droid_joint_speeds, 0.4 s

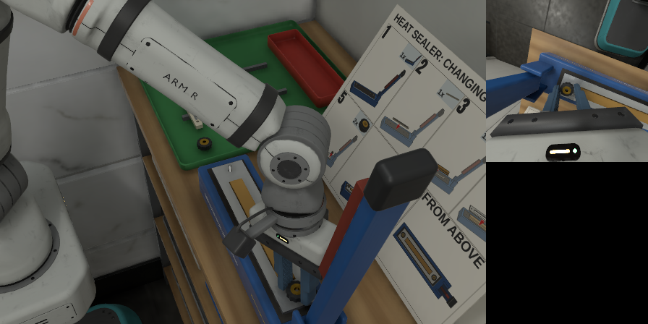R joints 44 15 108 -8 52 -59, 398 -359 91, -1 -14 -99, -33 93 -13, 28. Torso joints 380. Base. Camera 157 -687 717, 32 63 -70, 89 -46 -1

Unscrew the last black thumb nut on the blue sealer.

[0.00, 0.01, -0.01, 0.00, 0.01, -1.16, 0.80, 0.000, 0.000, 0.000, 0.000]
